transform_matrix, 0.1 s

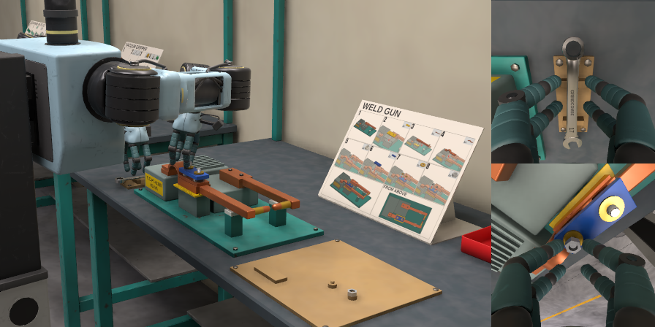R 426 148 132, -11 13 -98, -76 -65 0, 20, tips 19 -18 130, 19 19 131, -19 18 131, -19 -18 131. L 449 426 40, 0 0 -100, 11 99 0, 27, tips 19 22 131, 19 -22 131, -19 -22 131, -19 22 131. Base. Camera -527 -1288 611, 61 75 -27, 78 -63 1
right matrix: 0.641 -0.759 -0.115 0.426 -0.747 -0.651 0.134 0.148 -0.176 0.000 -0.984 0.132; gripper: 0.020; thumb: 0.019 -0.018 0.130; index: 0.019 0.019 0.131; middle: -0.019 0.018 0.131; ring: -0.019 -0.018 0.131
left matrix: -0.994 0.111 -0.003 0.449 0.111 0.994 -0.002 0.426 0.003 -0.002 -1.000 0.040; gripper: 0.027; thumb: 0.019 0.022 0.131; index: 0.019 -0.022 0.131; middle: -0.019 -0.022 0.131; ring: -0.019 0.022 0.131
base: 0.000 0.000 0.000

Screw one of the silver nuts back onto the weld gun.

right matrix: 0.968 -0.180 -0.174 0.420 -0.178 -0.984 0.030 0.138 -0.176 0.001 -0.984 0.132; thumb: 0.019 -0.018 0.131; index: 0.019 0.018 0.131
left matrix: -0.994 0.111 -0.003 0.449 0.111 0.994 -0.002 0.427 0.003 -0.002 -1.000 0.040; ring: -0.019 0.022 0.132
